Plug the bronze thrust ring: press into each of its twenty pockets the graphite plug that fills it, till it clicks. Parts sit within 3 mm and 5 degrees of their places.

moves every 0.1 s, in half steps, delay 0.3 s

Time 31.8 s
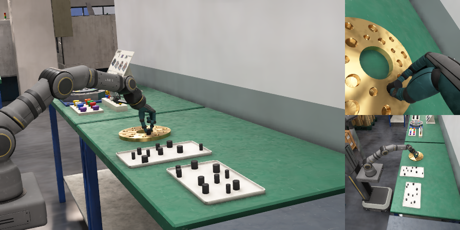C511 R468595676501600497570501571005t513527605i513552605m505537555e406536594

hold
R504502500
R504498500
R502494500
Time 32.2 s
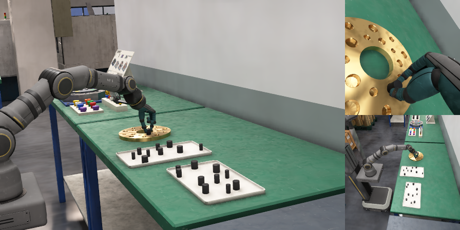C511 R468595676502600497570501571006t513526605i513552605m505537555e406536594

R502492500
hold
R500496498
hold
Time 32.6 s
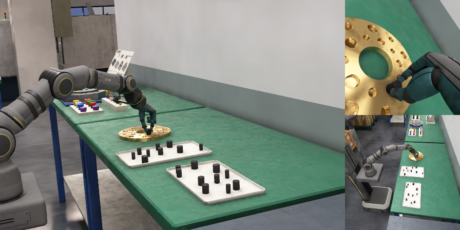C511 R468594676501600496571502571006t513526605i513552605m505537555e406536594

hold
hold
hold
R500500496
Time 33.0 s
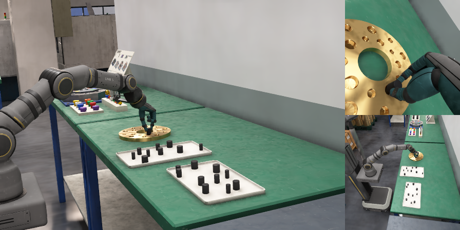C511 R468593677501600497570502571006t513526605i513552605m505537555e406536594

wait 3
R500502498
R500506496
R502508496
R504506498
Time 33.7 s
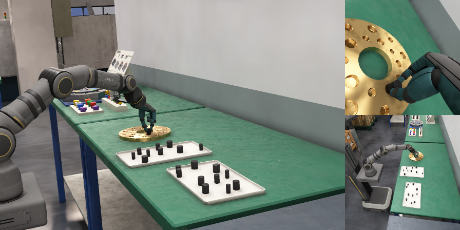C511 R468594676501600496570502571006t513526605i513552605m505537555e406535594

hold
hold
hold
R500506498t500511497i501492498m500501499
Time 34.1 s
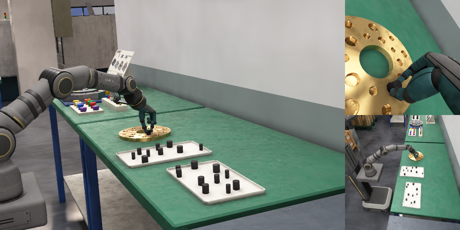C511 R468595676501600496570502571006t513526605i513552605m505537555e406535594

R500510498t501512497m500501498
R500512498i502491497
R500510498t501511497
hold
hold
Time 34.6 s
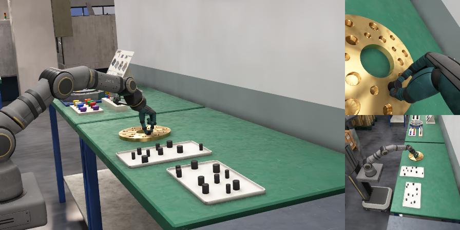C511 R468596676501600497570502571006t513527605i513552606m505538555e406536594

R500498498
R500492498
R500490498
hold
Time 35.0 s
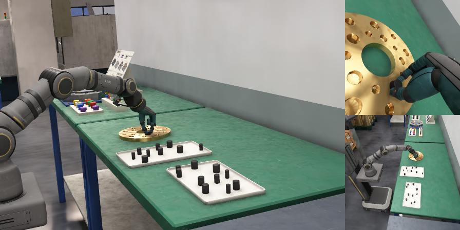C511 R468597676502600497571501571005t513527605i514552605m506538554e406536594

R500492500500500500500
hold
hold
R500494498
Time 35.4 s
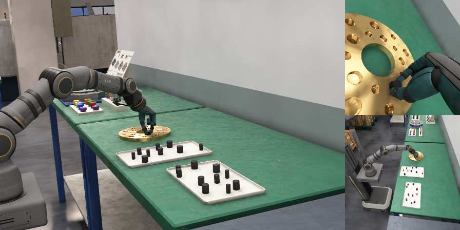C511 R468597676501600496571502571005t513527605i514553605m506538554e406535594

R500492498t500505499i500495499
R500490498t501500500i500500501
R500480498t500499500i500501500
R502468494t500499500i500502500
R503462480500502500500t500497500i500502499
R507460456500506500500t500491500i500508500m500498503e498464466
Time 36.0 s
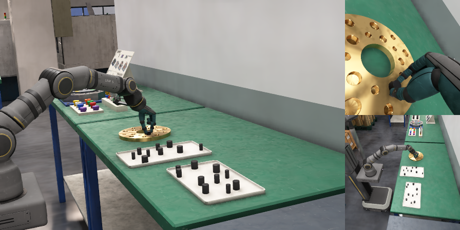C511 R468596676501600496571502571007t513526605i513553606m506538554e406535594

R510466427500508500500m500500505
R511472405500510502500i499505500m500500505
R512478393500512502500t499497499m500500505
R513482385498512500500m500500504
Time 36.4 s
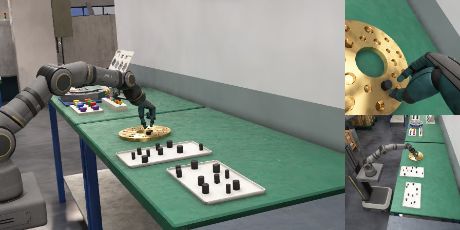C511 R468589673502600496572501570011t513524605i513556605m506537554e405531591

R513488381498512500500m500499503
R509492381498512500500m500500502
R505496380500514502500
R501498380500514502500
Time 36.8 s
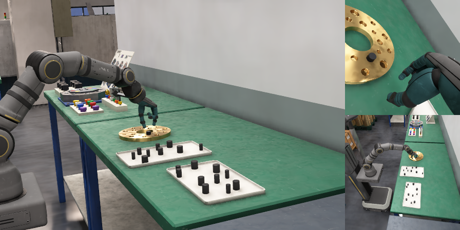C511 R470585654501600497576501564019t513517605i513561605m506537560e402520579

R501500376498512502500
R499500376498512500500
R495502380498512500500
R494504388500512500500
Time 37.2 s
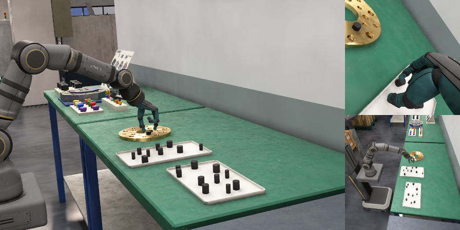C511 R471584631501600497582501558019t512517604i513561605m506537562e395512567

R492506402500510502500
R491508416500508502500
R492508432498508502500
R493510450
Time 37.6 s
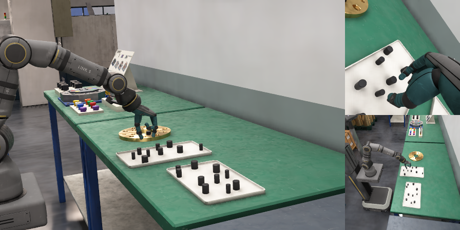C511 R470584608501600496586501551019t512517604i513561605m506537562e386508559

R496512468
R499516482500502500500
R500514492
R500512498
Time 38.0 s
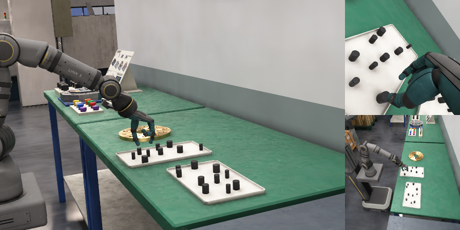C511 R469586595500600496588502547019t512517604i513561605m506537562e382506557

hold
R502504500
R502502500
hold
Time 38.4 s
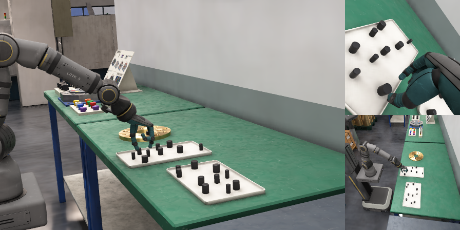C511 R468589593500600496589502546019t512517604i513561605m506537562e382506556

hold
hold
R500510500
R500520500
R500526502
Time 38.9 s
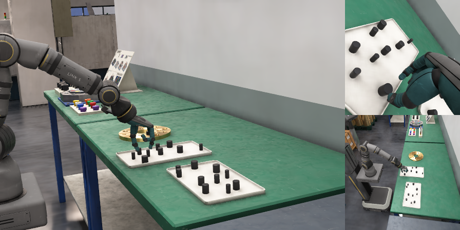C511 R468589593500600496589502546019t512517604i513561605m506537562e382506556

R500526502
R500524500
R502520500
R502512500
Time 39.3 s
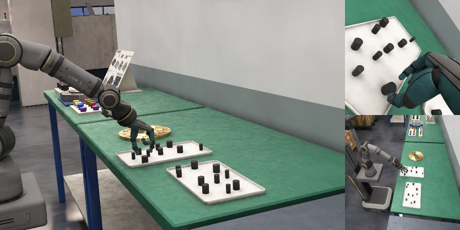C511 R468593593500600496589502546019t512517604i513561605m506537562e384507556

hold
hold
hold
Rt500505500i500494500
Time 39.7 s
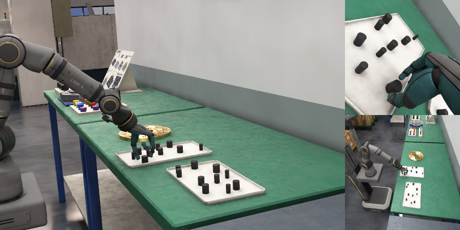C511 R468596593500600496589502546019t512517604i513561605m506537562e386507556

hold
Ri500494500
R502502500t500504500i500494500
Rt500504500i500494500
Ri501494500
Rt500502500i500496499
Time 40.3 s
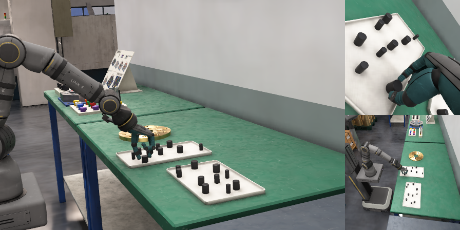C511 R468596593500600496589502546012t513521604i513556606m506537562e386507556

R500500498t500506498i501493497m500500498
R500496498m500500497
R500486498t501509498i502492498
R500472502i501492498m500500497
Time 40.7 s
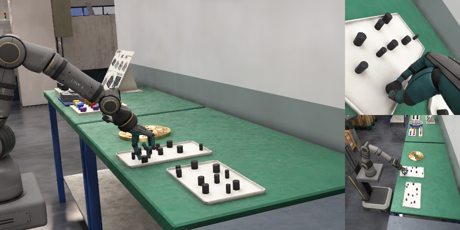C511 R469597593500600496589502546010t513522605i513553606m506537562e386507556

R502460506500498500500m500500497
R501456522500496500500
R503460550500492500500
R502464578500490500500m500500497
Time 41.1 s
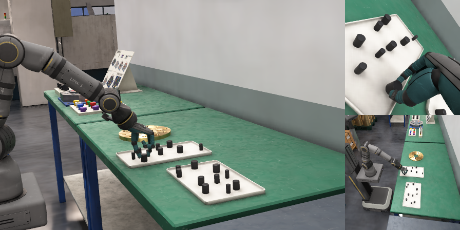C511 R468594593500600496589502546009t512523604i513552606m506537559e385507556

R502472598500488500500
R494478609500488500500
R488486611500486500500
R482490613502486500500
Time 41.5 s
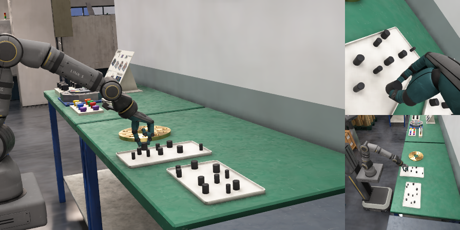C511 R469586601500600496587502550009t513523604i513552605m506537556e384507558

R480494613502486500500
R481496615502486500500
R478500613500486500500
R474502610500486500500
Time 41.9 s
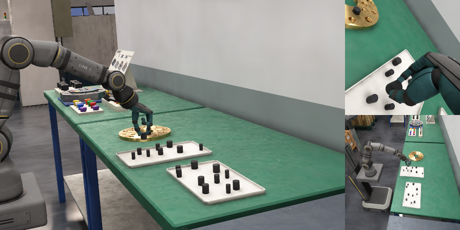C511 R467583622500600496582502557009t513523604i513552605m506537554e389509563

R466500606500488500500
R462502602502488500500
R464506598502488500500
R467510588502488500500
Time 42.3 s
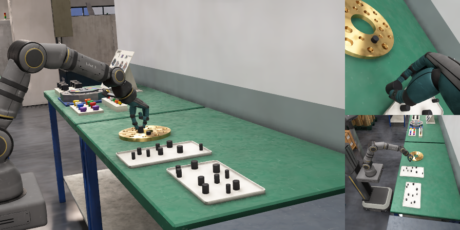C511 R462583644500600495576503564009t513523604i513552605m506537554e394513571

R470512572502490500500
R475512554502492498500
R482512539
R491514525500496500500
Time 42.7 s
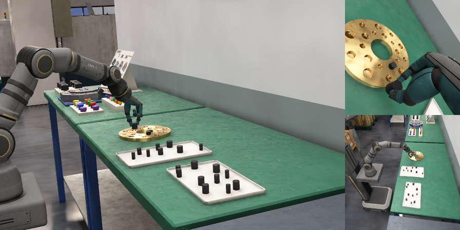C511 R455584663501600496571503570009t513523604i513552605m506537554e397518581

R497518510
R500516502
R500512498502500500500
R500506498
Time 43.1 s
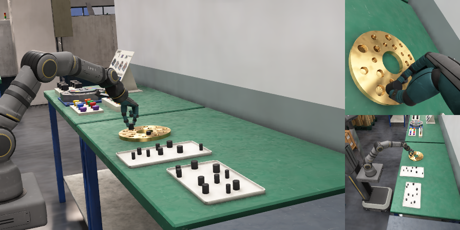C511 R452587672501600496568502573009t513523604i513552605m506537554e397521586

R500502498
hold
hold
hold
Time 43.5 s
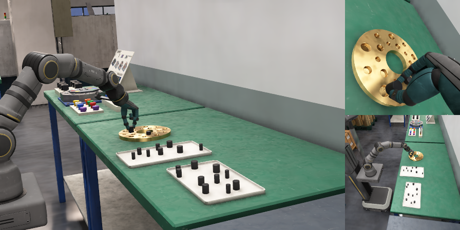C511 R451590672501600496568502573009t513523604i513552605m506537554e398522587

R500510500
R498518500
R498520500
R500514498
R502508498
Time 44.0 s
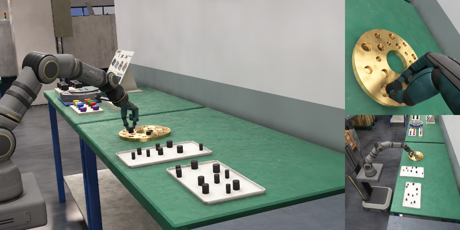C511 R451591672501600497568502573009t513523604i513552605m506537554e398522587

hold
hold
hold
R502504498
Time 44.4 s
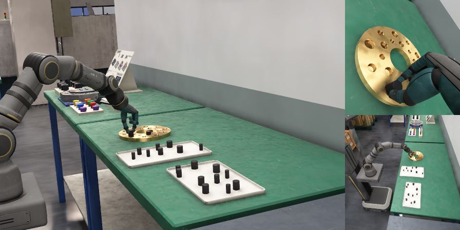C511 R451594672501600497568502573009t513523604i513552605m506537554e398523588

R502508498
R500510500
R500510500
hold
hold
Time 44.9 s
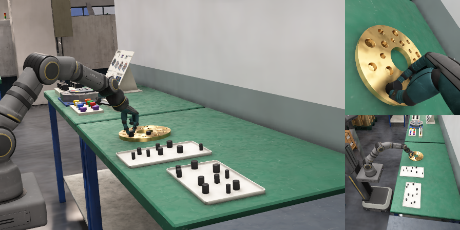C511 R451595672501600497568502573009t513523604i513552605m506537554e398523588

hold
R500504498t502510498
R500508498i501491498m500501499
R502510498t502511497
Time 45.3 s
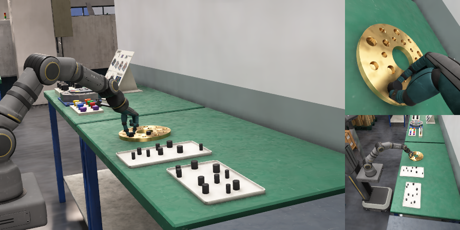C511 R451596672501600496568502573009t513523604i513552605m506537554e398523588

R502508498
Rm500500499
hold
R502500500
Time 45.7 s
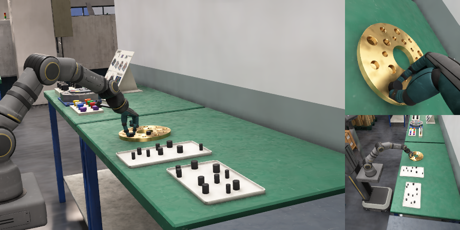C511 R451597672501600497568501573009t513523605i513552606m506538554e398524588

R502494500
hold
hold
R502496500
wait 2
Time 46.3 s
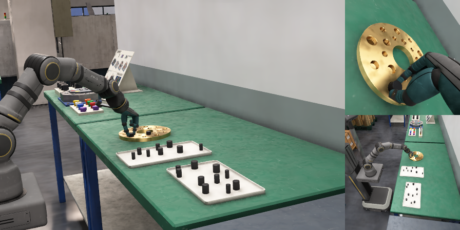C511 R451596672501600496568502573009t513523604i513551606m506538553e398524588

R502494500t501505499i501495499
R502488498t500501500i500501500
R502476498t500499500
R504464494500502500500t500499500i500502500
R513462477498504500500t500497500i500504500m500500501
R522464457498506500500t500494500i500508500m500499504
R534466432500508500500t500497500
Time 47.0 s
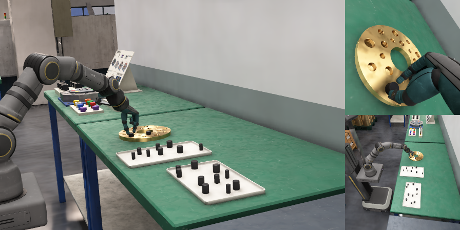C511 R451594672501600497568501573010t513522605i513552606m506538553e398523588

R543470415500508500500t500499500m500499506
R547476405500510500500m499500505
R544484401500510500500m499500505
R544490399500510500500
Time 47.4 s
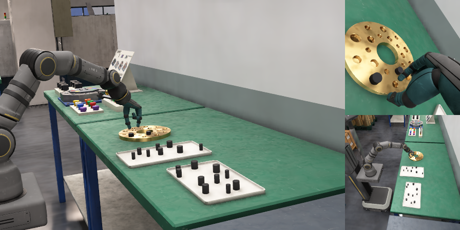C511 R456587663501600496571502570017t513518605i513559606m506537556e397519583

R546494399498510502500m500500502
R548494399500510502500
R550496401500510500500
R549500405500510500500
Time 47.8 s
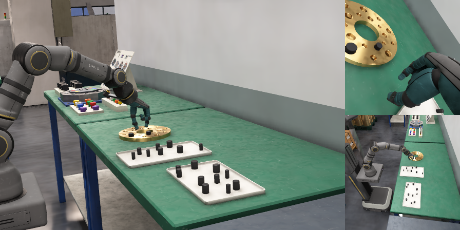C511 R465584645501600497575501566017t513519605i513561606m505536561e396514573

R547506413498510500500
R542510423498508500500
R534514436500506500500
R523514453500506500500
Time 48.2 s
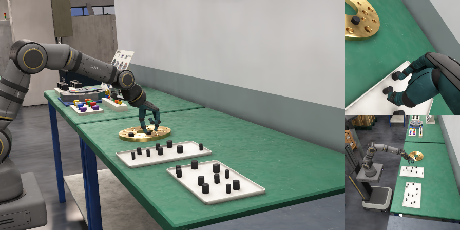C511 R474584627501600497580502560017t513519605i513561606m505536562e396512566

R516514467e511502485
R509514483
R506516494
R502514500
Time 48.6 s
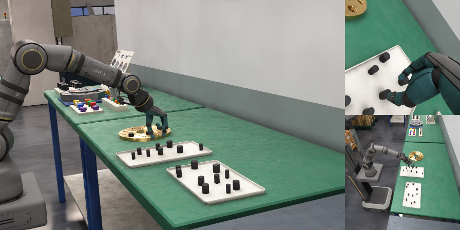C511 R479586615501600496582502557017t513519605i513561606m505536562e397512562

R500510500
R500506500
hold
hold
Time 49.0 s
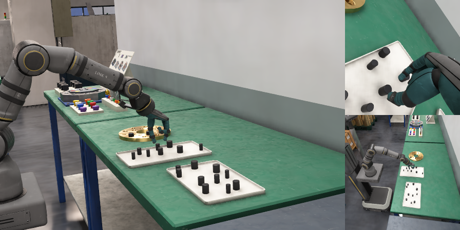C511 R480589614501600496582502557017t513519605i513561606m505536562e399513561

hold
R500510500
R500520498
R502526498
R502524498
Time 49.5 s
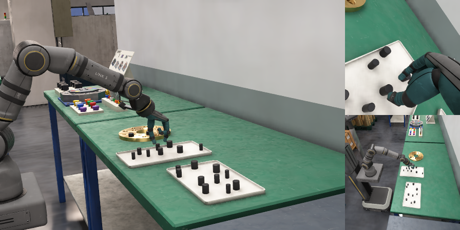C511 R480590614501600496582502557017t513519605i513561606m505536562e399513561

R500522500
R500520500
R500512500
hold
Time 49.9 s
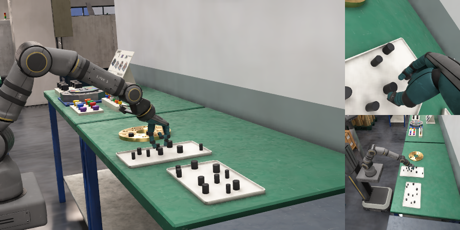C511 R480594614501600496582502557017t513519605i513561606m505536562e401514561

hold
hold
Rt500506500i500493500
hold
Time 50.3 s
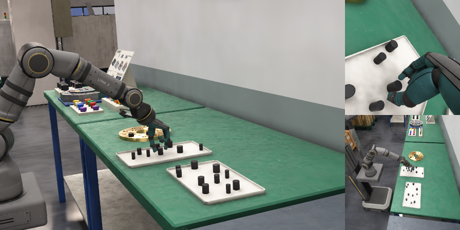C511 R480597614501600496582502557017t513519605i513561606m505536562e402515562

R500498500i500492499
Rt499505500i500492499
Rt499505500i500493500
Rt500501500i500498500
Rt501505498i501495498m500500499
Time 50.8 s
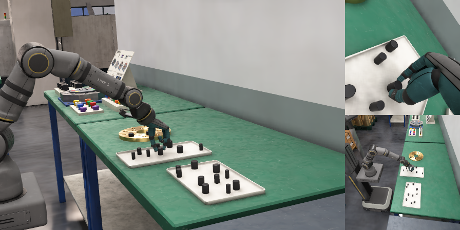C511 R480597614501600496582502557008t513524605i513553606m505536562e402515562

Rt501506498i501494497m500500497
R500494500t501510498i502491498
R500486500i501492498m500500497
R498472502m500500497
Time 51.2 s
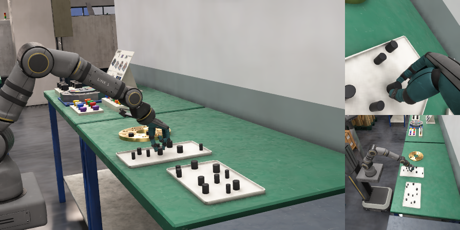C511 R480596614501600496582502557007t513525605i513551606m505536562e402515562

R496458504500498500500
R491454523500496500500
R483458547500494500500m500500498
R470466574500490500500
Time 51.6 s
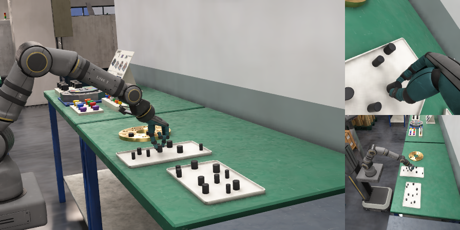C511 R480593615501600496582502557006t513525605i513551606m505537558e401514561

R459472592500488500500
R454480603500488502500
R452486609500488500500
R452492607502488500500
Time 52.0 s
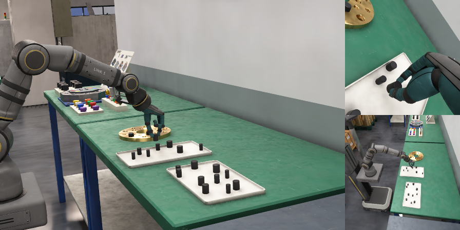C511 R476586625501600496579502561006t513525605i513551606m505537556e398513563

R454498605502486500500
R456502603502486500500
R456504603500488500500
R456504601500488500500
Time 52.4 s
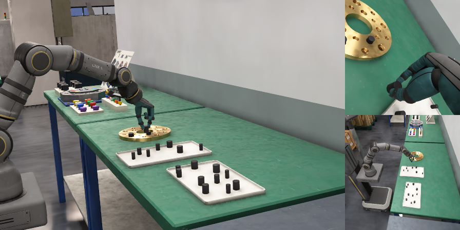C511 R467583645501600496574502567006t513526605i513551606m505537556e398514571

R459502596502488500500
R465504586502490500500
R468508572502492500500
R475512558500492500500
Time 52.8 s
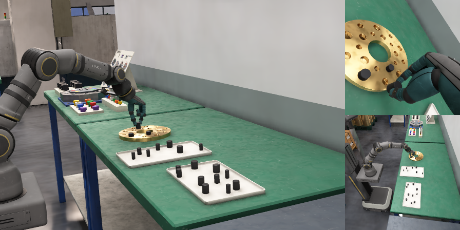C511 R458584665501600496568502573006t513526605i513551606m505537556e399519581

R482512541
R491512527502496500500
R497514510
R500514502
